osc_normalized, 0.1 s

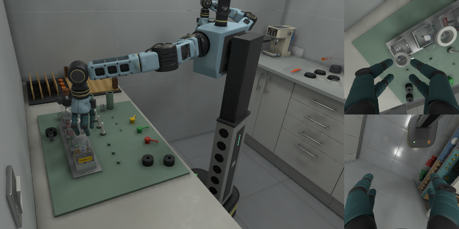R 340 -331 348, 0 0 -100, 0 100 0, 112, tips 19 -66 131, 19 66 131, -19 66 131, -19 -66 131. L 173 756 197, 0 0 -100, 58 -81 0, 34, tips 19 25 131, 19 -25 131, -19 -25 131, -19 24 131. Base. Camera -563 1245 736, 50 -72 -48, -80 -60 6

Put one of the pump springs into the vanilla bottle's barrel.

[0.000, 0.000, 0.000, 0.000, 0.000, 0.000, -1.00, 0.000, 0.000, 0.000, 0.000, 0.000, 0.000, 0.000, 0.000, 0.000, 0.000, 0.000, 0.000, 0.041, -0.072, 0.042, 0.005, -0.005, 0.181, 0.38, 0.000, 0.000, 0.000, 0.000, 0.000, 0.000, 0.000, 0.000, 0.000, 0.000, 0.000, 0.000, 0.000, 0.000, 0.000]
